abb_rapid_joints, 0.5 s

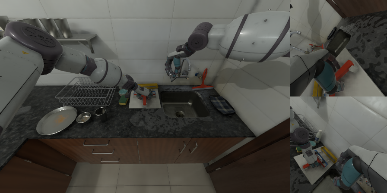R joints 130 51 -108 105 80 -55 39, 761 -177 335, 0 0 -100, 93 36 0, 38, tips 21 29 153, 34 87 154, 9 87 154. L joints 121 19 -141 81 3 16 68, 814 5 49, 34 -4 -94, 0 100 -4, 48, tips 21 -25 153, 30 -94 154, 6 -93 154. Torso joints 508. Base. Head 0 42. Camera 180 0 645, 74 0 -67, 0 -100 0
T_ROB_R: MoveAbsJ [129.9,51.0,-107.6,105.0,80.0,-54.7,38.5], vmax, fine, tool0;
T_ROB_R: g_MoveTo 37.7;
T_ROB_R: Set_thumb [20.8,29.0,153.0];
T_ROB_R: Set_index [34.0,87.2,154.4];
T_ROB_R: Set_middle [9.0,86.9,154.3];
T_ROB_L: MoveAbsJ [121.4,19.2,-141.3,80.5,3.1,15.7,67.9], vmax, fine, tool0;
T_ROB_L: g_MoveTo 48.4;
T_ROB_L: Set_thumb [20.9,-24.5,152.8];
T_ROB_L: Set_index [29.6,-94.0,154.4];
T_ROB_L: Set_middle [5.9,-92.7,154.1];
Set_torso [507.8];
Set_base [0.0,0.0,0.0];
Set_head [-0.1,42.1];

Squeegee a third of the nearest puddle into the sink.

T_ROB_R: g_MoveTo 38.0;
T_ROB_R: Set_thumb [20.3,29.2,153.0];
T_ROB_R: Set_middle [8.9,86.8,154.2];
T_ROB_L: MoveAbsJ [122.6,19.2,-141.7,81.2,3.2,15.9,68.4], vmax, fine, tool0;
T_ROB_L: g_MoveTo 47.6;
T_ROB_L: Set_thumb [20.7,-24.1,152.7];
T_ROB_L: Set_index [30.2,-92.5,154.4];
T_ROB_L: Set_middle [6.0,-92.1,154.0];
